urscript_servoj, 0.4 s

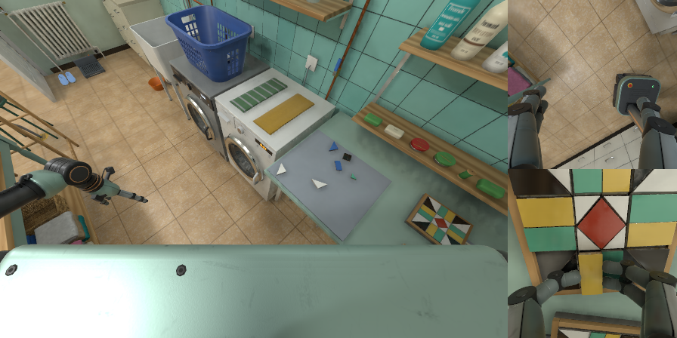R joints -45 65 54 109 -42 -112, 104 -712 24, 2 3 -100, 55 83 4, 25, tips 0 -23 129, 12 20 131, -12 19 131. L joints -29 79 103 73 -64 104, 345 511 158, 0 0 -100, 0 -100 0, 126, tips 0 75 145, 12 -74 147, -12 -74 147. Torso joints 856. Base. Camera 118 0 801, 50 0 -87, 0 -100 0
servoj([-0.7917, 1.1362, 0.9414, 1.8976, -0.7371, -1.9620]) # right
rq_move(204) # right
set_thumb([0.000, -0.023, 0.129]) # right
set_index([0.012, 0.020, 0.131]) # right
set_middle([-0.012, 0.019, 0.131]) # right
servoj([-0.5129, 1.3863, 1.7981, 1.2714, -1.1137, 1.8187]) # left
rq_move(0) # left
set_thumb([0.000, 0.075, 0.145]) # left
set_index([0.012, -0.074, 0.147]) # left
set_middle([-0.012, -0.074, 0.147]) # left
set_torso([0.856])
set_base([0.000, 0.000, 0.0000])

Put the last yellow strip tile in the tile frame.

servoj([-0.7796, 1.1317, 0.9341, 1.8873, -0.7437, -1.9620]) # right
rq_move(234) # right
set_thumb([0.000, -0.020, 0.128]) # right
set_index([0.012, 0.018, 0.130]) # right
set_middle([-0.012, 0.017, 0.130]) # right
set_base([0.000, 0.000, -0.0001])
